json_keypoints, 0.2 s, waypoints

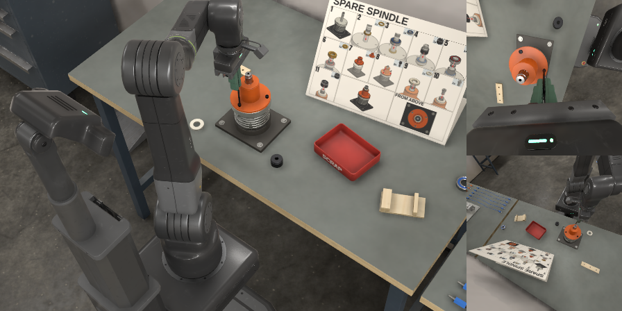R 417 132 202, 0 -1 -100, -97 -25 0, 4. Base. Camera -405 -671 1349, 43 45 -78, 64 -77 -9
{"arm": {"points": [417.2, 133.6, 321.8, 429.1, 135.2, 201.8, 405.5, 129.2, 201.8]}, "base": [0.0, 0.0, 0.000]}

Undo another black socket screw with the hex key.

{"arm": {"points": [420.4, 133.3, 322.1, 429.5, 129.4, 202.0, 410.0, 134.7, 202.1]}}
